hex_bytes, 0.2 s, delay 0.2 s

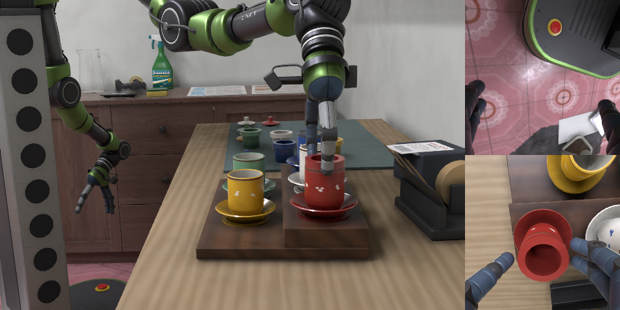R 127 196 786, 0 100 0, 3 0 100, 66, tips 0 -42 145, 12 40 146, -12 41 147. L -509 629 1858, -15 95 -26, -55 -30 -78, 126, tips 0 75 145, 12 -74 147, -12 -74 147. Base. Camera 1114, -1 23 97, 100 3 0

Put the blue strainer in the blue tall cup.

80881A7B68008008006A1800800800800800800800800800800800800800800800000800800800800800800800800800800800800
